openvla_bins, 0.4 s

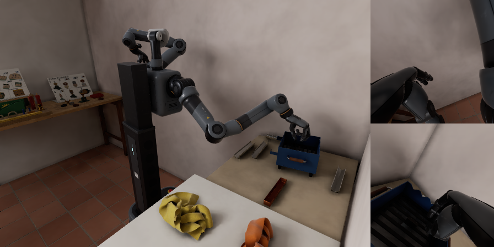R 581 74 1089, 11 93 35, 87 8 -49, 12, tips 17 33 123, 25 61 125, 6 61 124, -13 41 64. L -309 -416 1571, 3 92 38, -49 34 -80, 96, tips 17 13 122, 29 -106 123, 6 -107 125, -18 -107 121. Base. Camera 1424, -4 -93 -37

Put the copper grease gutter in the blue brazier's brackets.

78 148 84 117 142 115 32 128 128 128 128 128 128 128 128 128 128 128 128 128 128 128 128 128 128 255 128 128 128 128 128 128 128 128 128 128 128 128 128 128 128
